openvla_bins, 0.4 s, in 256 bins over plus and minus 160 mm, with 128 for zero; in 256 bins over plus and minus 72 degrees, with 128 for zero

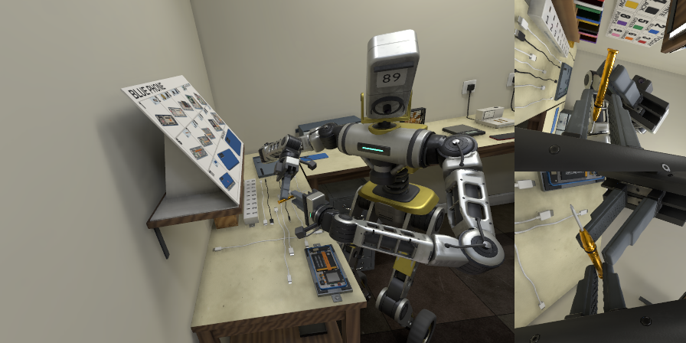R 89 82 822, -17 87 -46, 20 -42 -88, 8. L 126 86 817, -46 -30 84, -17 -90 -41, 21. Base. Camera 612, -17 -90 -41

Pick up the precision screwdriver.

128 128 128 128 128 128 14 127 128 130 128 128 128 44 128 128 128
